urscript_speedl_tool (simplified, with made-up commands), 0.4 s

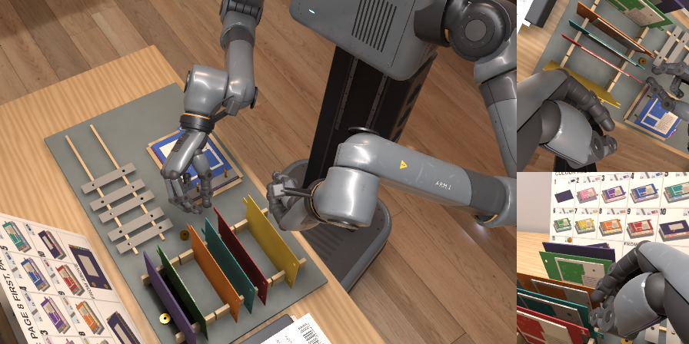R -48 949 561, 39 72 -57, -80 -5 -60, 7, tips 17 35 124, 25 59 125, 6 59 125, -13 40 67. L 86 834 537, -30 36 88, 5 -92 39, 5, tips 17 -36 124, 24 -58 124, 6 -58 124, -14 -58 121. Camera 1091, 5 83 56, 100 -6 0

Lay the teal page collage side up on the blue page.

right: speedl(in_tool([0.019, 0.010, 0.026, -0.07, 0.05, 0.18]), a=5)
right: rq_move(237)
right: set_thumb([0.000, 0.000, 0.000])
right: set_index([0.000, 0.000, 0.000])
right: set_middle([0.000, 0.000, 0.000])
right: set_ring([0.000, 0.000, 0.000])
left: speedl(in_tool([0.000, 0.000, 0.000, 0.00, 0.00, 0.00]), a=5)
left: rq_move(241)
left: set_thumb([0.000, 0.000, 0.000])
left: set_index([0.000, 0.000, 0.000])
left: set_middle([0.000, 0.000, 0.000])
left: set_ring([0.000, 0.000, 0.000])
